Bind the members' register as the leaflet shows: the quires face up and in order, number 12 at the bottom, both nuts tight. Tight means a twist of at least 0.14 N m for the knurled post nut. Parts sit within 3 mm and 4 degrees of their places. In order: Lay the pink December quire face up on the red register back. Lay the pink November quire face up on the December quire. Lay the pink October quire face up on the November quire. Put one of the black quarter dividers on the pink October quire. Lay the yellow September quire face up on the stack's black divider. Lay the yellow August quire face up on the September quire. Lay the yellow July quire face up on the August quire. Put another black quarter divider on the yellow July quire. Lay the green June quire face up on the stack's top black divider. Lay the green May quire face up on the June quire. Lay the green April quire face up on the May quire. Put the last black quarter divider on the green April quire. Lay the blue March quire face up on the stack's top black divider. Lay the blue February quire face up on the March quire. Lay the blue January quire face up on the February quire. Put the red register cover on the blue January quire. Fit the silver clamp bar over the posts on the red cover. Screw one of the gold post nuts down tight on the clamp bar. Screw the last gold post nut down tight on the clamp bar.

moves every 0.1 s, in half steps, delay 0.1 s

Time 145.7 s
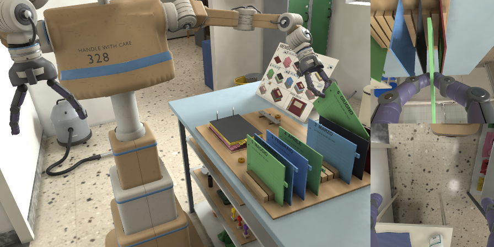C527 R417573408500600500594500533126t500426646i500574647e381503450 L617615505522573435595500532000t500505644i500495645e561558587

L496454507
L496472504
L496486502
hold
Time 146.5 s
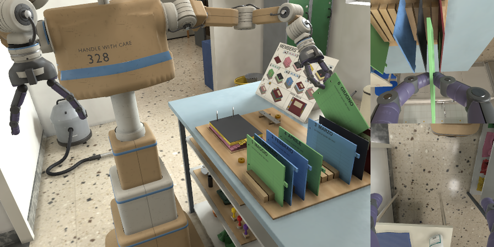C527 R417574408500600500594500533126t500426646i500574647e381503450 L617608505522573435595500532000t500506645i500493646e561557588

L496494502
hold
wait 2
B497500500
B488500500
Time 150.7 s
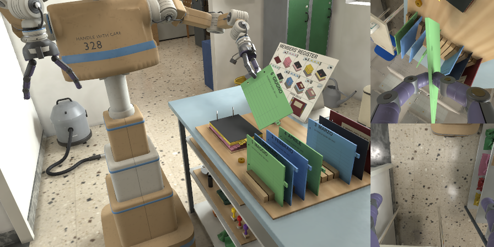C527 R397573464500600500594500533126t500426646i500574647e362503506 L562606540513560421565555553000t500506645i500492646e535570647

L443524502474484522500
L448526506474484522500
L451530509472484521500
L454530514472486521500
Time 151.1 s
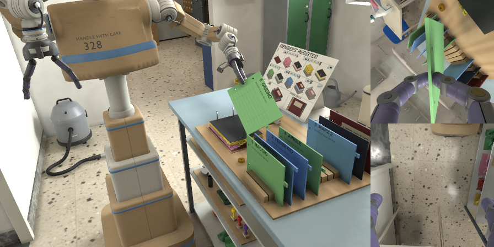C527 R397573465500600500594500533126t500426646i500574647e362503506 L550611539514548413548573548000t500506645i500492646e521585652

L458530518472486521500
L463532522471486519500
L465534525471486519500i500542467
L468534528471486519500
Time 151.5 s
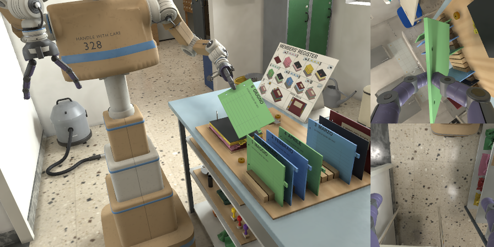C527 R397573465500600500594500533126t500426646i500574647e362503506 L542618542518532407531588536000t500505644i500492647e500597656

L473534529471488519500
L476534535471488519500
L475538545471490519500
L475542553471490519500
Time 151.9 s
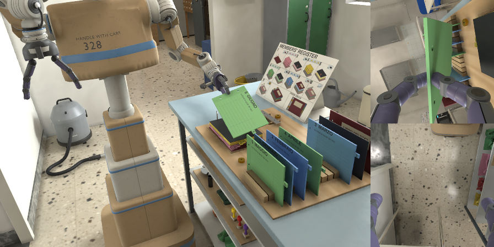C527 R397573465500600500594500533126t500426646i500574647e362503506 L536625548523515404514597519000t500505644i500492647e483601656

L479542563475492515500
L484540567481494512500t500476485i500542467
L488532560488496507500
L493522546494498503500
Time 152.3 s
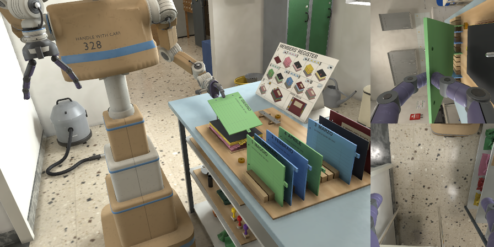C527 R397573465500600500594500533126t500426646i500574647e362503506 L532634561528502404502600502000t500505644i500492647e474600657

L495510526
hold
L499496501
hold
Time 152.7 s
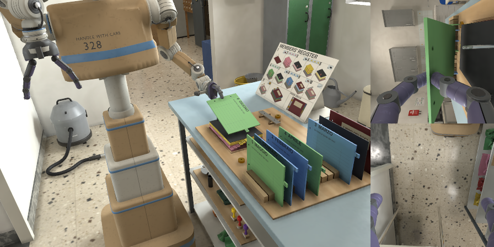C527 R397573465500600500594500533126t500426646i500574647e362503506 L531638567529500404500600500000t500505644i500492647e473599659

hold
hold
hold
L499498501
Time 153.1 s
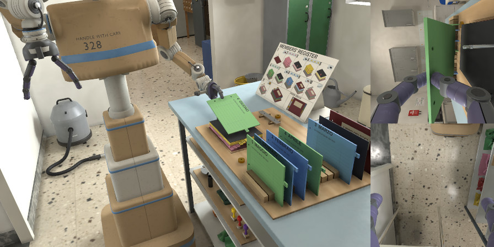C527 R397573465500600500594500533126t500426646i500574647e362503506 L532638567529500404500600500000t500505644i500492647e473599659

hold
Li500542466
hold
hold
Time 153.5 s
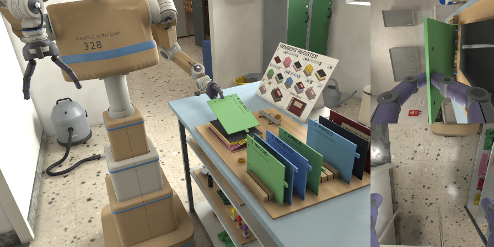C527 R397573465500600500594500533126t500426646i500574647e362503506 L532638567529500404500600500000t500505644i500492647e473599659

L504504493499504501500
L508512486497506503500
L505520489
L500524497
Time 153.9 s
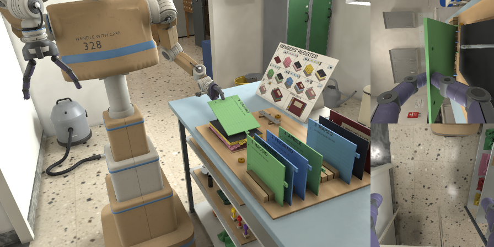C527 R397573465500600500594500533126t500426646i500574647e362503506 L533639566527499404499600499000t500505644i500492647e476600657

L497528500
L497528500t500477486i500543465
L497516500
L499504501501500501500
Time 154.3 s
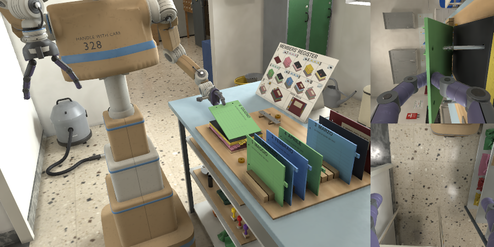C527 R397573465500600500594500533126t500426646i500574647e362503506 L533646565526499404499600499000t500505644i500492647e479602654

hold
L497496503
Li500543464
L499498501500502500500
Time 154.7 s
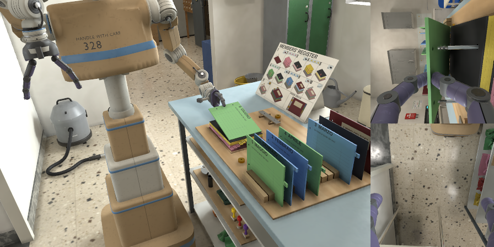C527 R397573465500600500594500533126t500426646i500574647e362503506 L533647565526500404498600500000t500505644i500492647e479602654

L500502500
L499506499
L499506499
L497506500
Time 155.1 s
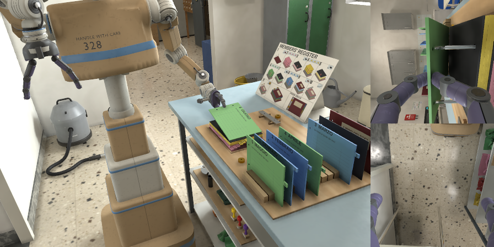C527 R397573465500600500594500533126t500426646i500574647e362503506 L533648565526500403498600500000t500505644i500492647e481603654

L499506501
hold
hold
hold
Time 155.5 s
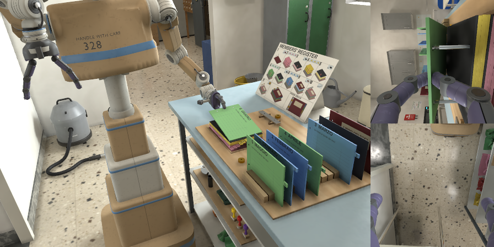C527 R397573465500600500594500533126t500426646i500574647e362503506 L533649565526500403498600500000t500506644i500492646e481603653

L497508500506500503500t500488494i500525485
L497518500513500504500t500501500i500501500
L499514499523500508500t500502500i500498500
L500506497531500510500t500502500i500497500
L500504497537500513500
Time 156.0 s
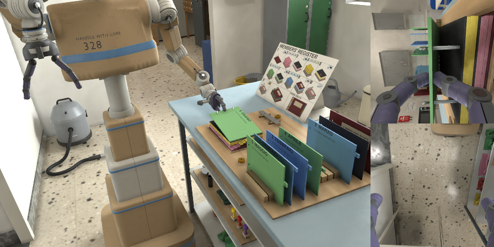C527 R397573465500600500594500533126t500426646i500574647e362503506 L533652564525509404495600508001t500508645i500490647e481603654

L499502499536500512500
L497500503531500510500t500499499
L495502511523500508500
L491504522
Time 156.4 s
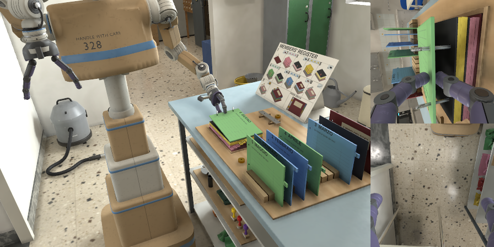C527 R397574464500600500594500533126t500426646i500574647e362503506 L534654564523535409487594533004t500510645i500489647e480599659

L488502527504500501500
L490488526
L494468519501502499500
L503442506506504497500t500501501
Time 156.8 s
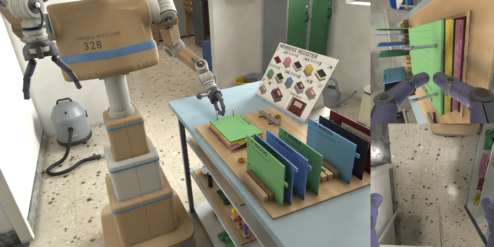C527 R397573465500600500594500533126t500426646i500574647e362503506 L532655569523541412485591538004t500509644i500489647e479596662

L515418492511506494500t500502501
L530398471522514488500t500502501
L541388451532520483500t500502501
L544394426535526480500
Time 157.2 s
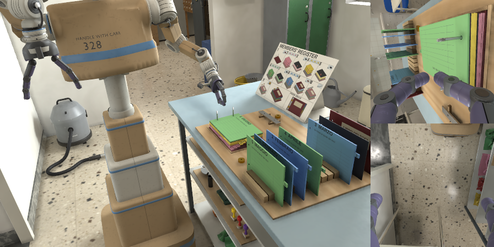C527 R397573465500600500594500533126t500426646i500574647e362503506 L535640567520548415491588547005t500510645i500489647e485590667

L544408407535530478500
L536432388532534475500
L526450379529536472500
L514474403520528475500e621410383
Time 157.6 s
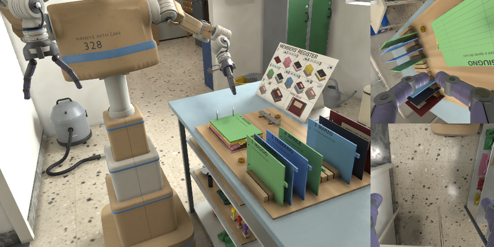C527 R397573465500600500594500533126t500426646i500574647e362503506 L544622548512565425517573566007t500512646i500489647e525578655

L505492431512520481500
L500502448507516484500
L501504449507516484500e520508431
L498514438506520481500e499560422
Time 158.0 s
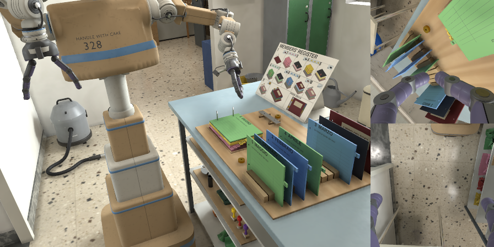C527 R397573464500600500594500533126t500426646i500574647e361503506 L547620531511572432539560570007t500512646i500489647e543563634

L488530407508530474500
L476544385506536464500
L466556381504538457500
L464564392503536456500
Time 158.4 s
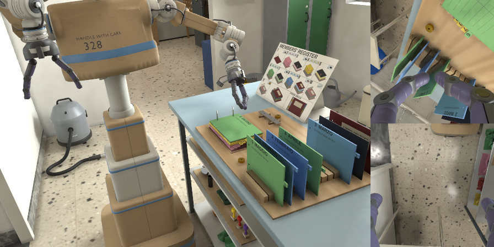C527 R397573464500600500594500533126t500426646i500574647e362503506 L546627513512574433562547563007t500512646i500489647e541577615

L464568406500534453500
L469568419498530452500
L474566429497528453500
L483556443497524459500
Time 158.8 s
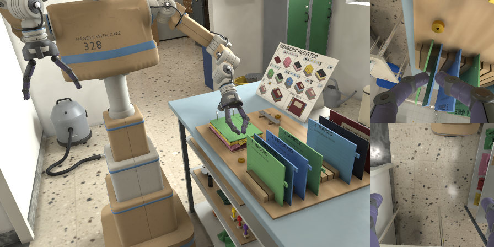C527 R397573464500600500594500533126t500426646i500574647e361503506 L540641492518570431587522545007t500512646i500489647e532588598

L499538463498516468500
L508516483497510480500
L504506496
hold
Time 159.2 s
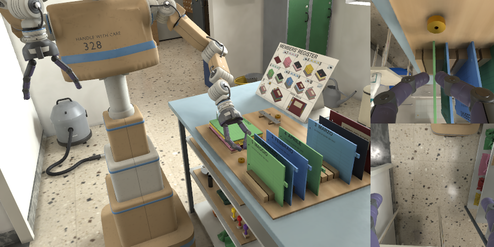C527 R397573464500600500594500533126t500426646i500574647e361503506 L540650482524565428595501532007t500512646i500489647e527591590

hold
hold
L505496486
L510496471500500497500
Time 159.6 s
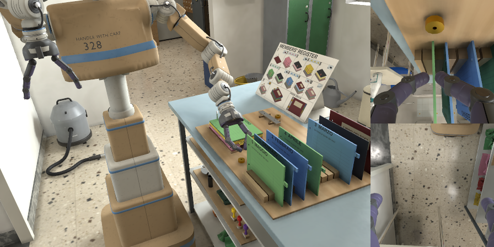C527 R397573464500600500594500533126t500426646i500574647e361503506 L540650482524564427595501532007t500512646i500489647e527591590

L512494467
L508494471
L505494477
L504496484
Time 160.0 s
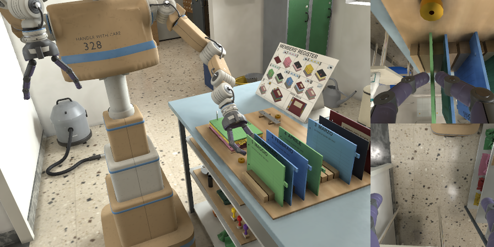C527 R397573464500600500594500533126t500426646i500574647e362503506 L543650476524564427595500532007t500512646i500489647e525590583

L500496494
L497496503500498500500
hold
hold
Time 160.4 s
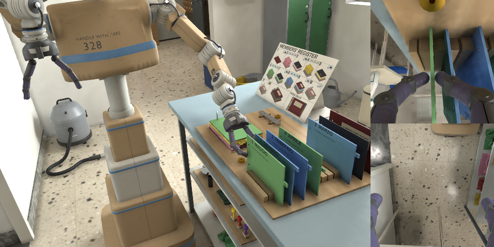C527 R397573464500600500594500533126t500426646i500574647e361503506 L544650474525564427595500532007t500512646i500489647e523590580

hold
Lt500495500i500505500
hold
Lt500495500i500505500
Lt500495497i500509496
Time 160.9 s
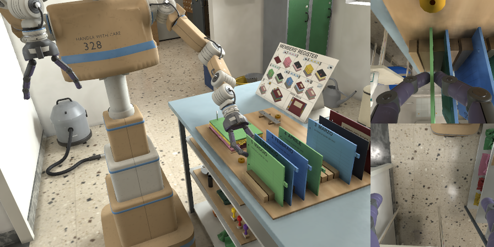C527 R397573464500600500594500533126t500426646i500574647e361503506 L544650474525564427595500532002t500509647i500491647e523590581

L497496503t500483491i500526485
Lt500474483i500538472
L497486503t500471481i500541469
L497468506503500500500
L496444507506500503500
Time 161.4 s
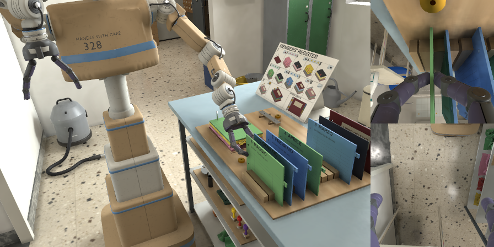C527 R397573464500600500594500533126t500426646i500574647e361503506 L543650474525564427595500532000t500507645i500493646e524590581

L495422509509500503500
L495412509510500504500
L495410509510500504500
L497414509510500504500
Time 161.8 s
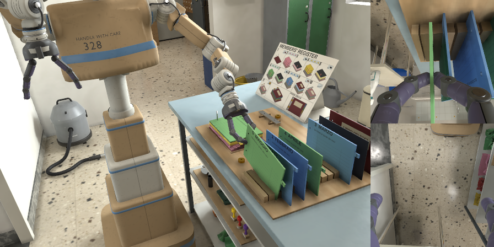C527 R397573464500600500594500533126t500426646i500574647e361503506 L543636475524568431595500532000t500507645i500493646e529585582

L496426507509502503500
L496436507
L496442507503500500500
L495436506
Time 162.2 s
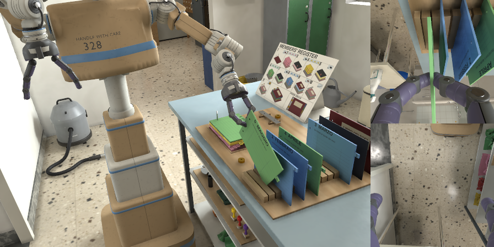C527 R397573464500600500594500533126t500426646i500574647e361503506 L543622477522572435595500532000t500504644i500495645e531579579

L493422504500498503500
L485426510493498510500
L470444521485498519500
L461468532480496528500
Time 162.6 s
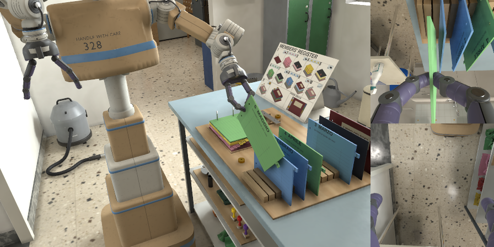C527 R397573464500600500594500533126t500426646i500574647e361503506 L542608478521572434594503533000t500505644i500495646e533575577

L462478541477494530500
L465486546477494533500e512530566
L465490552477494533500
L465496558478492532500t500475484i500540469
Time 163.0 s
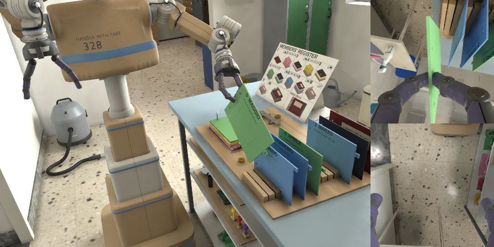C527 R397573464500600500594500533126t500426646i500574647e361503506 L534603486510564424590527534000t500505644i500493646e535580588

L465500563478492532500
L467504570477492533500
L470506573477490530500i500542467
L473512579477488530500
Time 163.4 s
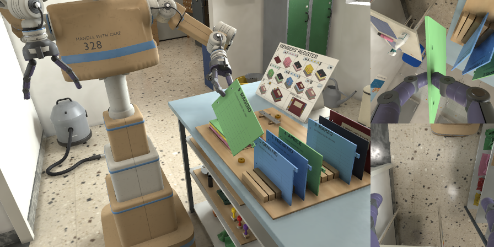C527 R397573464500600500594500533126t500426646i500574647e361503506 L527603498501553415578552534000t500505644i500492647e535587608

L476518581477488530500
L482524584477488530500
L486528583478486529500
L491534585478482529500
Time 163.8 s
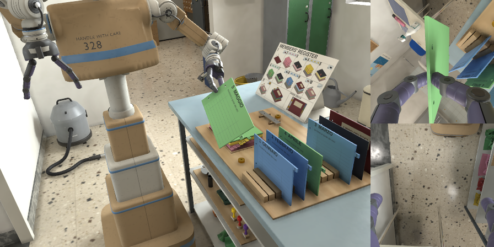C527 R397573465500600500594500533126t500426646i500574647e362503506 L523607515498539408562573530000t500505644i500492647e525594634

L496538586480482528500
L500542585480482528500
L503544582478480526500
L506546582478480526500
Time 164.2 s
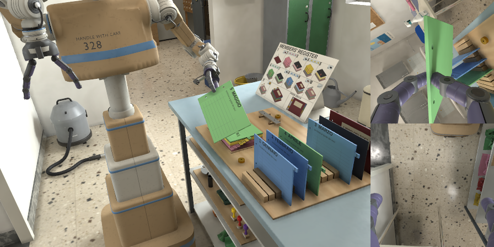C527 R397573465500600500594500533126t500426646i500574647e362503506 L522614532503526403541588525000t500505644i500492647e503597654

L508544576478480526500
L511546573478480526500t500476485i500543465
L512546569477480525500
L515546566478480523500
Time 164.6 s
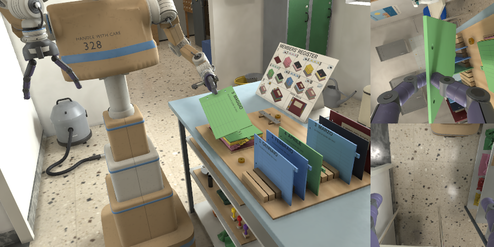C527 R397573465500600500594500533126t500426646i500574647e362503506 L525624549514513402520597515000t500505644i500491647e485595662

L518544563481482520500
L519538556484486518500
L518530545488488513500
L514518529
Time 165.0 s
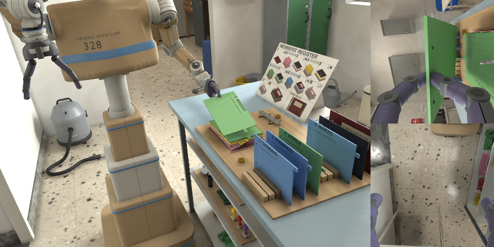C527 R397573465500600500594500533126t500426646i500574647e362503506 L529634562525502403503600503000t500505644i500491647e477596662

L506508514
hold
L497496500497500500500
hold
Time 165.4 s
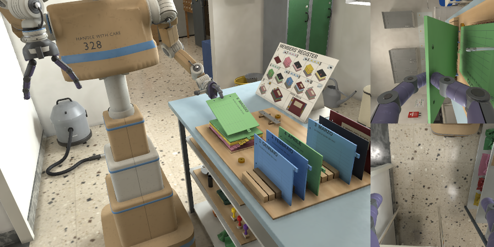C527 R397573465500600500594500533126t500426646i500574647e362503506 L531637566528500404500600500000t500505644i500491647e477597661

Lt500477486i500544464
hold
L504500498500502500500
L514508494499506501500
